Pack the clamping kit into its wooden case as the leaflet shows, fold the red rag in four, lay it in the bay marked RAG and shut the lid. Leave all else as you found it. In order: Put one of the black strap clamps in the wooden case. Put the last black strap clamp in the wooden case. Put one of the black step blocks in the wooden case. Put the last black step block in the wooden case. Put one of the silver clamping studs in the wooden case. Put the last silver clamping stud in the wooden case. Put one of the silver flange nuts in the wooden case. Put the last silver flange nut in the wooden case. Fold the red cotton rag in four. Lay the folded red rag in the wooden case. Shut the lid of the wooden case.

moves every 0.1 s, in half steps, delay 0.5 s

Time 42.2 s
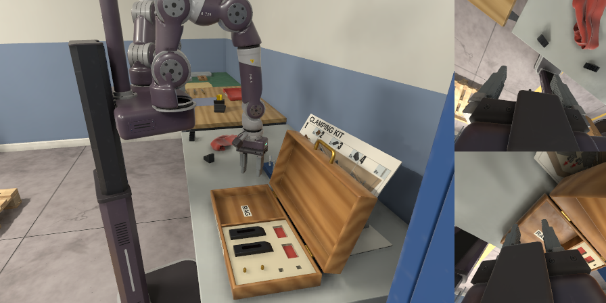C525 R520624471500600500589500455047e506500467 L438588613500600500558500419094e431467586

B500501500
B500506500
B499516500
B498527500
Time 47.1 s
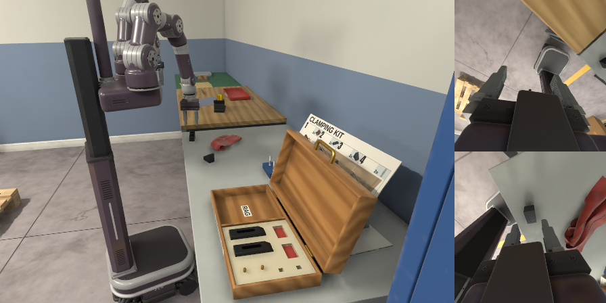C525 R453627614501600500600499500047e442507586 L397588688500600500558500418094e390468659

R500578492
R500562494
R498536496
hold
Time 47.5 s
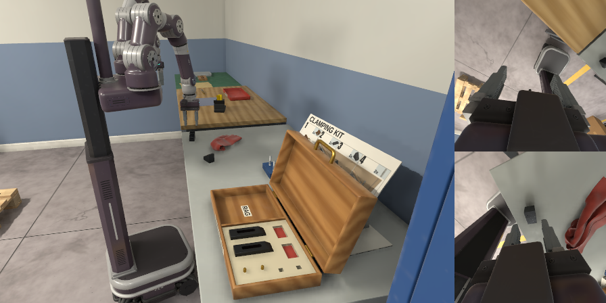C525 R453627614500600500600500501047e442510587 L397588688500600500558500418094e390468659

R500500497
hold
hold
hold
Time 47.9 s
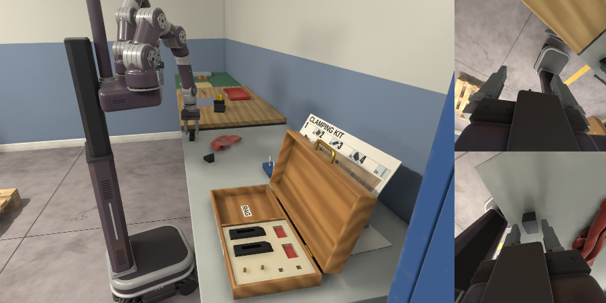C525 R453642613500600499600500500047e444521590 L397588688500600500558500418094e390468659

R499498499500500500460
R499498499500500500460
R500498497500500500460
R498500496500500500490
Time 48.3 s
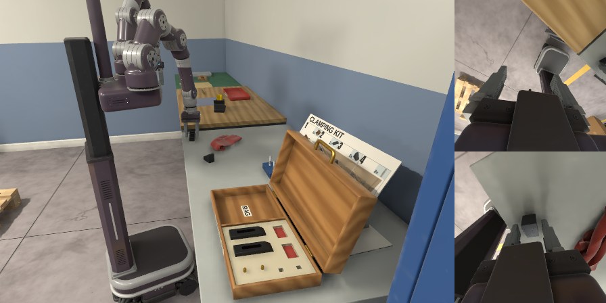C525 R453643613500600500600500500047e444521590 L397588688500600500558500418094e390468659

R498500496500500500490
R497500497500500500490
hold
hold
R500500497
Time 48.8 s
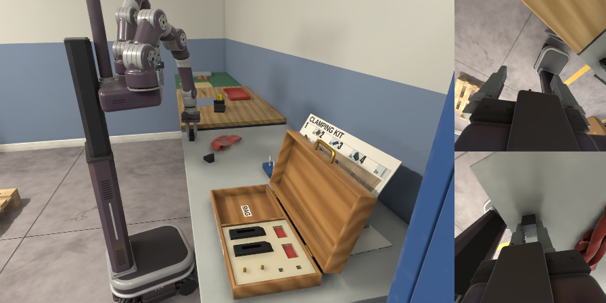C525 R453643613500600500600500500028e444521590 L397588688500600500558500418094e390468659

hold
hold
R500466497
R500430497
R503406497
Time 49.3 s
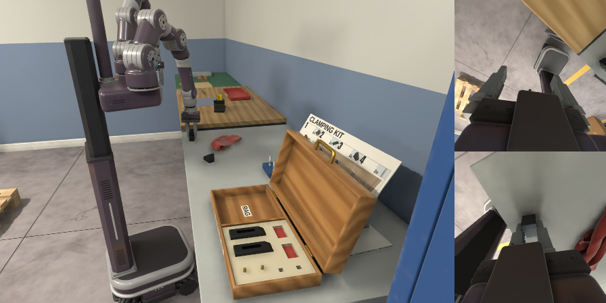C525 R453643613500600500600500500028e444521590 L397588688500600500558500418094e390468659

R505404488
R515422468500498500500
R527448443500496500500
R537472420500496500500
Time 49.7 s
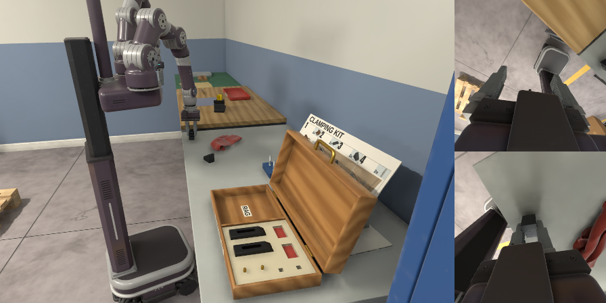C525 R453636613500600500600500500028e443515588 L397588688500600500558500418094e390468659

R543488404500496500500
R546496399500496500500
R546498399499496499500e534492442 Le501500501
R546496399499496499500e534492442
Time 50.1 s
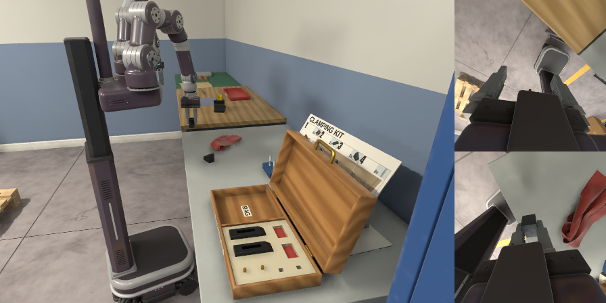C525 R456621607500600500600500501028e444501580 L397588688500600500558500418094e390468659

R546496399499494499500e537492439
R546496399499494499500e535496437
R547498397499496499500e534496436
R546498396499496499500e532498435
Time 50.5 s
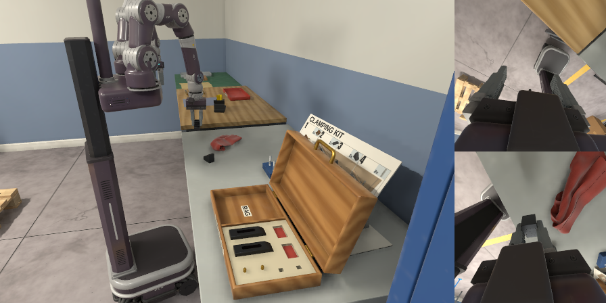C525 R466620584499600501600501504028e451498569 L397588688500600500558500418094e390468659

R546498396499496499500e530502430
R546496396499494499500e526504429
R546496396499494499500e523504429
R546496399499496499500e518506433 Le501500499
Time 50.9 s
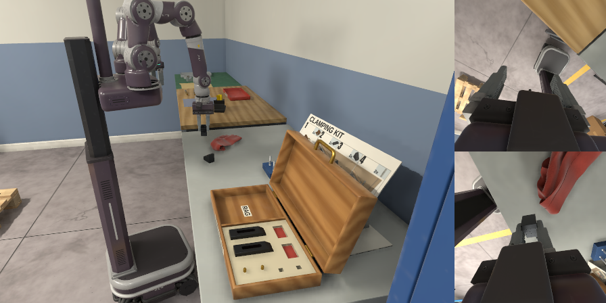C525 R475620566499600501600501508028e459496555 L397588688500600500558500418094e390467660

R547496397499496499500
R547496397499496499500
R546498399497494497500
R547498397497494497500
